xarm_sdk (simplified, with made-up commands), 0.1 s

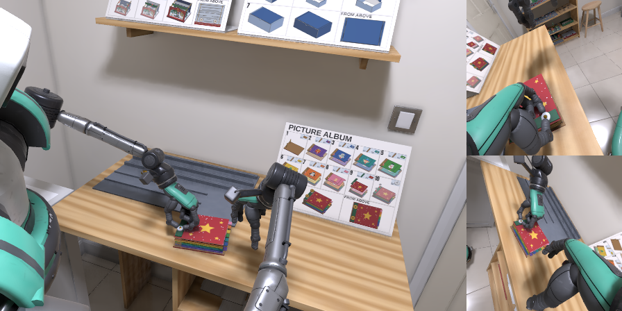R 505 45 168, -1 -2 -100, 6 100 -2, 86, tips 16 -4 124, 24 97 126, 6 97 125, -10 41 66, -21 39 60. L 407 238 47, -16 -18 -97, -83 56 3, 5, tips 17 -32 107, 18 -59 108, 6 -44 64, -10 -43 56, -22 -42 51. Base. Camera 171 -475 679, 42 78 -45, 89 -44 8
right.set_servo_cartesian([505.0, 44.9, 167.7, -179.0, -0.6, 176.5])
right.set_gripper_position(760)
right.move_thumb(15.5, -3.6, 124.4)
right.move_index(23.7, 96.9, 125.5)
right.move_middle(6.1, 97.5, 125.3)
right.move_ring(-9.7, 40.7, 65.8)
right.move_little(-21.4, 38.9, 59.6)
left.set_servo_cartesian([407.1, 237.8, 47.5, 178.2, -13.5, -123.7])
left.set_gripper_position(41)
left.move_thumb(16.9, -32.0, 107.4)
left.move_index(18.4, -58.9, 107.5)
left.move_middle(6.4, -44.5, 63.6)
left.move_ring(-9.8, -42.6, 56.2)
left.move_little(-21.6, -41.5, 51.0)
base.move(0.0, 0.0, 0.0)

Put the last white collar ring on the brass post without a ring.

right.set_servo_cartesian([505.0, 44.8, 167.8, -179.0, -0.6, 176.5])
right.set_gripper_position(757)
right.move_thumb(15.5, -3.5, 124.4)
right.move_index(23.7, 97.1, 125.5)
right.move_middle(6.0, 97.6, 125.3)
right.move_ring(-9.8, 40.8, 65.9)
right.move_little(-20.9, 39.2, 59.7)
left.set_servo_cartesian([407.0, 238.1, 44.7, 177.0, -13.9, -123.6])
left.set_gripper_position(0)
left.move_thumb(16.9, -34.5, 106.4)
left.move_index(18.4, -56.4, 106.5)
left.move_middle(6.4, -44.4, 63.7)
left.move_ring(-10.1, -42.7, 56.6)
left.move_little(-21.2, -41.5, 51.1)
base.move(-0.1, 0.0, 0.0)
